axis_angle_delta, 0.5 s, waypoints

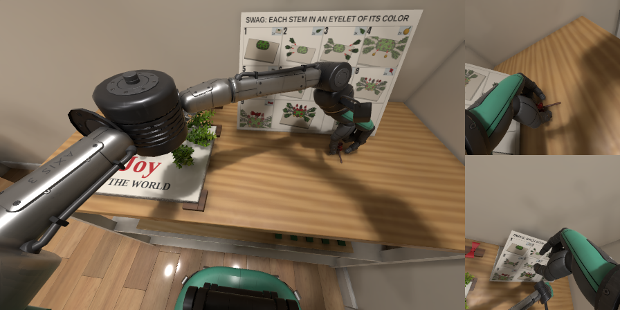R 593 -5 1194, 9 -2 -100, 93 -34 9, 10, tips 15 29 125, 15 65 126, 6 44 75, -10 40 66, -22 39 60. L 508 -255 817, -13 -5 -99, -16 99 -3, 15, tips 15 -24 125, 15 -66 126, 7 -43 73, -10 -41 64, -22 -40 58. Base. Head 6 36. Camera 206 9 1155, 61 9 -79, 10 -99 -3

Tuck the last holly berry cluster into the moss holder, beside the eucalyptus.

right position: 0.0 0.0 0.0; thumb: 0.0 0.0 0.0; index: 0.0 0.0 0.0; middle: 0.0 0.0 0.0; ring: 0.0 0.0 0.0; little: 0.0 0.0 0.0
left position: 0.1 0.1 1.3; gripper: 1.1; thumb: 0.0 -0.4 0.0; index: 0.0 0.0 0.0; middle: 0.0 0.0 0.1; ring: 0.0 0.0 0.2; little: 0.1 0.0 0.1
base: 0.0 0.0 0.0
head: -0.1 0.0
